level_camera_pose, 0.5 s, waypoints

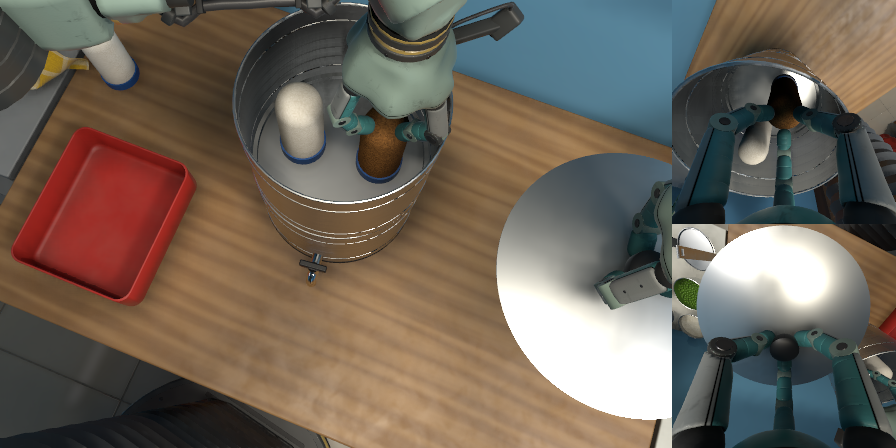R 237 432 76, 0 100 0, -84 0 54, 22, tips 0 -20 146, 17 12 146, -14 9 146. L 53 523 243, -1 100 0, 76 0 -65, 26, tips 0 21 146, 19 -10 146, -18 -10 146. Camera 797, 1 97 25, 100 -1 0
R559608269500600500416500554022t500500500i500500500m500500500 L513631311499600500576500435026t500500500i500500500m500500500

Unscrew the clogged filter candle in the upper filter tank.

R559608269500600500416500554007t498520490i471486481m525489485 L513631311500600500584500446008t500496499i493503497m506503497
